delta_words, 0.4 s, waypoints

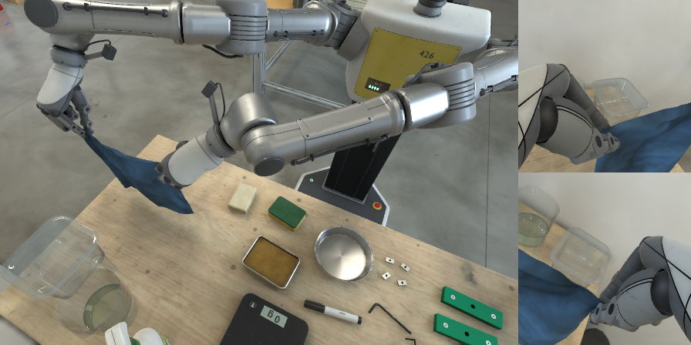R -400 481 475, 3 100 -2, -50 0 -86, 0, tips 17 43 136, 18 56 136, 7 48 68, -11 47 60. L -196 482 372, -58 71 40, 57 0 82, 0, tips 17 -43 135, 18 -57 136, 7 -48 67, -11 -47 60. Camera 759, 1 80 60, 100 -1 0

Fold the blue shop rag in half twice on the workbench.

R right 0 tipaway 0 open 1t505538481i507465480m500499500r500499500 L right 0 tipaway 0t504465482i508536480m500500500r500500500
